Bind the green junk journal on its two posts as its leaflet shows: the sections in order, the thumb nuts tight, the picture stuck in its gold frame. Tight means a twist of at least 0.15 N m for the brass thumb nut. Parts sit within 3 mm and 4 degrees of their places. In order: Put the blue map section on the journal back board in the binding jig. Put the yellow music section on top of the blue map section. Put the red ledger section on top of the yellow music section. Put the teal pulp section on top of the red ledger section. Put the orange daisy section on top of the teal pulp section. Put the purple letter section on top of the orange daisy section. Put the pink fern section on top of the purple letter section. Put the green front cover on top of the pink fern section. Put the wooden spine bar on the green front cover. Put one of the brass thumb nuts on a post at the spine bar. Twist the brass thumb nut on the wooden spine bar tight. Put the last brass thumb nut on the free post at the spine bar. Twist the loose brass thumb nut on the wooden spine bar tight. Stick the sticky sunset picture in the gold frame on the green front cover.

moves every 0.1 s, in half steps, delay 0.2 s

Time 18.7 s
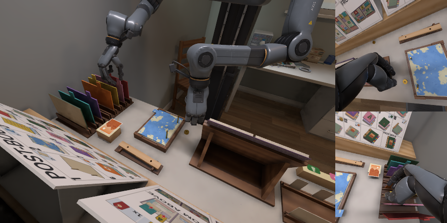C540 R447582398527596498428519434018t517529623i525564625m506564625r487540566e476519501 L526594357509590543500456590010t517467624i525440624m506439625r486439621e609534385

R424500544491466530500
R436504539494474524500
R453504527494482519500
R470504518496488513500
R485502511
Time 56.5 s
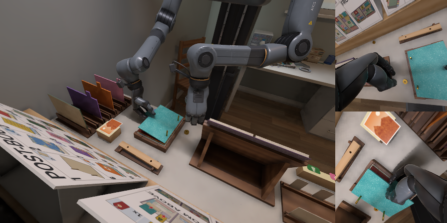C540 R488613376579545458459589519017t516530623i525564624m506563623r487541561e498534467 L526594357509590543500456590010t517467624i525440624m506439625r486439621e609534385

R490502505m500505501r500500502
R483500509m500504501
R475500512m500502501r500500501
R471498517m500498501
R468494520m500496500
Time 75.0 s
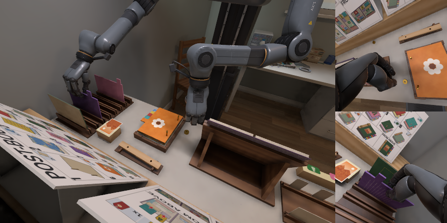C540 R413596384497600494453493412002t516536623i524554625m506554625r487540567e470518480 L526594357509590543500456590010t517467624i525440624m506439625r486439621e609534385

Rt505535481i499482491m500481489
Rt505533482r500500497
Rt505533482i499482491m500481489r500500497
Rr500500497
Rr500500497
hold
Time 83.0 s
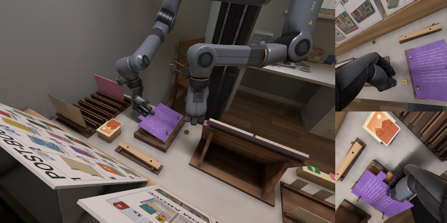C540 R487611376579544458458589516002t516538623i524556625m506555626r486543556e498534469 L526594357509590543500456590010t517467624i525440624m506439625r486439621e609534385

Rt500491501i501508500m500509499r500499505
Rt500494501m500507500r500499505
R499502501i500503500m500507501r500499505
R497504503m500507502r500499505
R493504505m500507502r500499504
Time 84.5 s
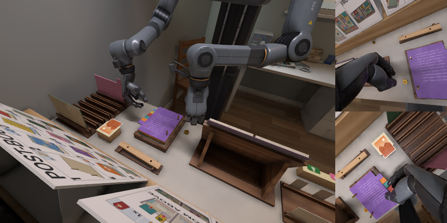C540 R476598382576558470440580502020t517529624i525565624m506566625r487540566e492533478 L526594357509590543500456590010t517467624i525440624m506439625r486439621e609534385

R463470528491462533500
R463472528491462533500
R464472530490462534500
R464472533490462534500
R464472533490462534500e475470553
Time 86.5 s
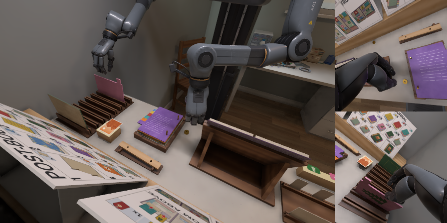C540 R431582418496600494453493412019t517529624i525565624m506564625r487540566e476505521 L526594357509590543500456590010t517467624i525440624m506439625r486439621e609534385

R500550500
R500552500
R503542500
R503528500
R501512499499500501500
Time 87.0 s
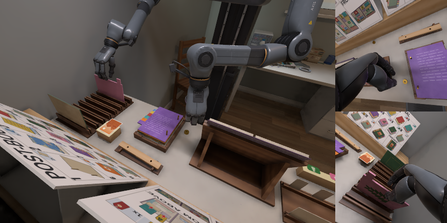C540 R431592418497600494453493412019t517529624i525565624m506564625r487540566e478511517 L526594357509590543500456590010t517467624i525440624m506439625r486439621e609534385

hold
hold
hold
Rt500504499i500498500m500497500
R500500500t500506499i500496500m500495500
Rm500495500
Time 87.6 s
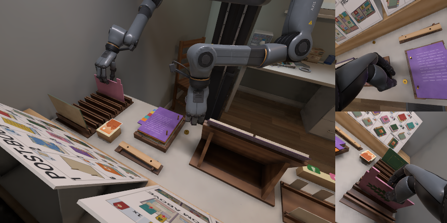C540 R431595418496600493453492412019t517529624i525565624m506564625r487540566e479513516 L526594357509590543500456590010t517467624i525440624m506439625r486439621e609534385

Rt500504500i500496500m500495500
Ri500496500m500495500
Rt500503500i500496500m500495500
Rt500503500i500496500m500494500
Rt500504500i500496500m500499499
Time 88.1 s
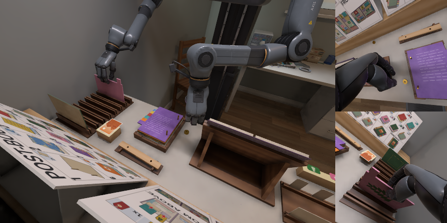C540 R431596418496600493453492412006t517536623i525559624m506557625r487540566e479513516 L526594357509590543500456590010t517467624i525440624m506439625r486439621e609534385

Rt500499500i500495500m500500499
Rt500501500i500499500m500497499
Rt501515495i500494497m500490496r500500499
Rt504529487i499488494m500485493r500500497
Rt505537480i499483492m500481489
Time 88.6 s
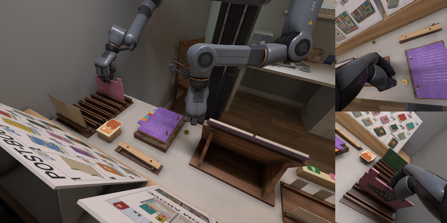C540 R431595418496600493453492412002t517536624i524554625m506555625r487540566e479513516 L526594357509590543500456590010t517467624i525440624m506439625r486439621e609534385

R500498500r500500497
R500490500t506535481i499483492r500500497
R503480500r500500497
R510466495m500480488r500500497
R521456489
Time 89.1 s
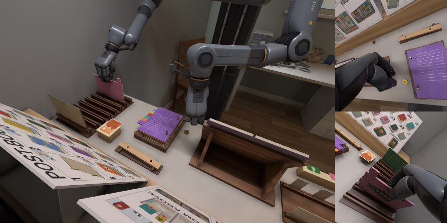C540 R431595418496600493453492412000t516539623i524554624m506553625r487540562e479513516 L526594357509590543500456590010t517467624i525440624m506439625r486439621e609534385

R540452477r500501497
R560454468
R580460457e520520496
R593466450m500481489r500501499e525530488
R597468445e526538478
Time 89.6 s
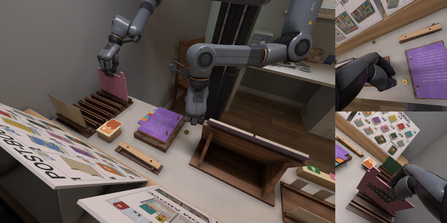C540 R440584413496600493453492412000t517539623i524554624m506553625r487541558e481512519 L526594357509590543500456590010t517467624i525440624m506439625r486439621e609534385

R594468443
R584470447501504496500
R573476453502508489500
R554486460505514483500
R533496468506518479500
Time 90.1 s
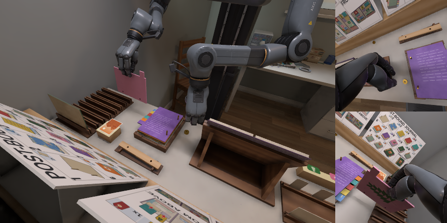C540 R464575399497600494452493413000t517539623i524554624m506553625r487542557e488522513 L526594357509590543500456590010t517467624i525440624m506439625r486439621e609534385

R512504475507524471500
R499510480509528467500
R496512480510528466500
R497514483511528467500
R498514485510528468500
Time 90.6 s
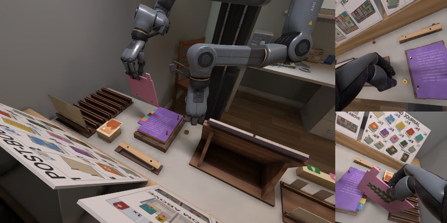C540 R473574391519598498436511424000t517539623i524554624m506553625r487542557e491529500 L526594357509590543500456590010t517467624i525440624m506439625r486439621e609534385

R498514485510528468500
R499516486510530466500
R501516487510530466500
R501518487510528468500
R501520490510528468500
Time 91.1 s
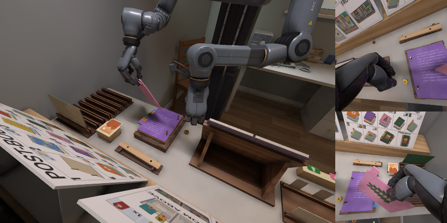C540 R474578386549587498427540445000t517539623i524554624m506553625r487542557e492532489 L526594357509590543500456590010t517467624i525440624m506439625r486439621e609534385

R502520491510528468500
R505520491510530468500
R505522491509530467500
R505522494509528467500
R508524494510528468500
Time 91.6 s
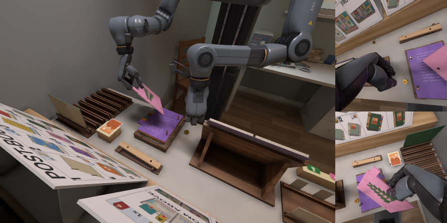C540 R475583383572569489431566470000t517539623i524554624m506553625r487542557e495534480 L526594357509590543500456590010t517467624i525440624m506439625r486439621e609534385

R510524493511530467500
R511524494511530467500
R513524495510528468500t507534482m500481488r500501499e505498486
R514524497507528469500e493496496
R518524495509526470500e494498497
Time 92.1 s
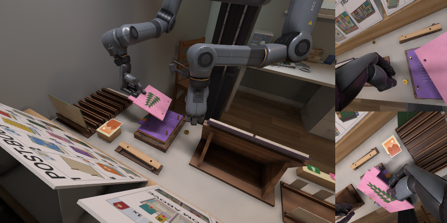C540 R478589381585545472451587495000t517539623i524554624m506553625r487542557e498535473 L526594357509590543500456590010t517467624i525440624m506439625r486439621e609534385

R520526494507522474500e501500493
R524526489506516481500e501500493
R525526488505510488500e497498497
R525526488503506494500e500500497
R518518492e504500496
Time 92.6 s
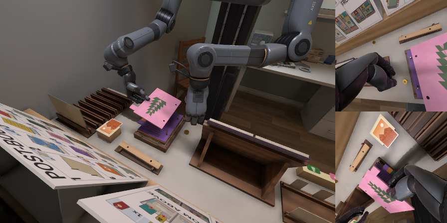C540 R483595378586526456476596510000t517539623i524554624m506552624r486543556e498535471 L526594357509590543500456590010t517467624i525440624m506439625r486439621e609534385

R512510492
R506506497
hold
hold
hold
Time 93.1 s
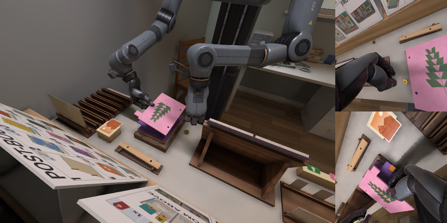C540 R488600376585524454478597511000t517539623i524554624m506552624r486543556e498534469 L526594357509590543500456590010t517467624i525440624m506439625r486439621e609534385

R499506499494500503500
R499512499488498508500
R497518500486498509500
R497522500486498509500
R500522500
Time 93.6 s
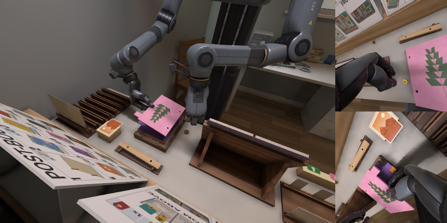C540 R487601376585525454476597507000t517539623i524554624m506552624r486543556e499535470 L526594357509590543500456590010t517467624i525440624m506439625r486439621e609534385

R500518500496500502500e490496499
R499514499e485494502
R497512503e487496502
Re493500502
hold
